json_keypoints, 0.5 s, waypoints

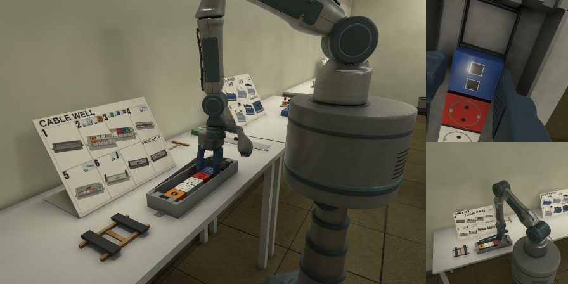R 334 230 32, 0 0 -100, -97 -22 0, 55. Base. Camera -299 871 469, 67 -66 -34, -70 -71 0
{"arm": {"points": [333.7, 230.9, 152.4, 370.7, 238.8, 32.5, 297.5, 221.9, 32.4]}, "base": [0.0, 0.0, 0.000]}

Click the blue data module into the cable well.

{"arm": {"points": [333.5, 231.9, 169.5, 370.3, 239.9, 49.5, 297.4, 222.8, 49.4]}, "base": [0.1, -0.2, 0.000]}
